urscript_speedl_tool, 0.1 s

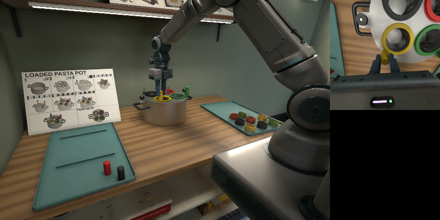R -16 246 814, 0 100 0, 75 0 66, 21. Base. Camera 1308, 1 38 93, 100 -2 0

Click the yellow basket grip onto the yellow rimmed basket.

speedl(in_tool([0.000, -0.002, 0.010, 0.00, 0.00, 0.00]), a=5)
rq_move(167)
set_base([0.000, 0.000, 0.00])
